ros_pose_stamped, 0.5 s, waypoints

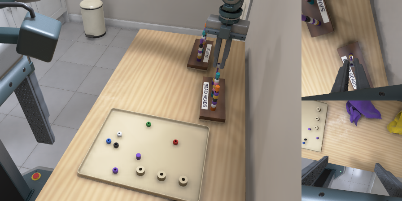R 479 -312 369, 0 0 -100, 0 -100 0, 128. L 765 362 117, 0 0 -100, 98 -21 0, 15. Base. Camera 669 -450 655, -13 72 -68, 98 18 0
right_pose: {position: {x: 0.4792, y: -0.3119, z: 0.3689}, orientation: {x: -1.000, y: 0.000, z: 0.001, w: 0.000}}
right_gripper: {position: 0.1280}
left_pose: {position: {x: 0.7647, y: 0.3624, z: 0.1166}, orientation: {x: -0.778, y: -0.628, z: 0.002, w: 0.001}}
left_gripper: {position: 0.0147}
base: {forward: 0.0000, left: 0.0000, turn_left: 0.000}

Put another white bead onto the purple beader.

right_pose: {position: {x: 0.4792, y: -0.3113, z: 0.3691}, orientation: {x: -1.000, y: 0.000, z: 0.002, w: 0.000}}
left_pose: {position: {x: 0.7620, y: 0.3645, z: 0.0631}, orientation: {x: -0.778, y: -0.628, z: -0.001, w: -0.001}}
left_gripper: {position: 0.0287}
base: {forward: -0.0001, left: 0.0000, turn_left: 0.000}
